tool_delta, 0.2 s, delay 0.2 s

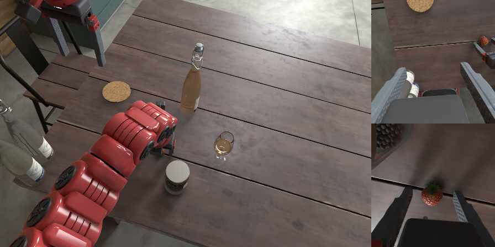R -18 693 337, 2 98 18, -99 0 13, 60. L -197 404 428, 0 100 0, 96 0 -28, 80. Camera 713, 8 84 54, 100 -9 0

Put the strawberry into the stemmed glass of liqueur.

R500500499500500500469 L500500500500500500500
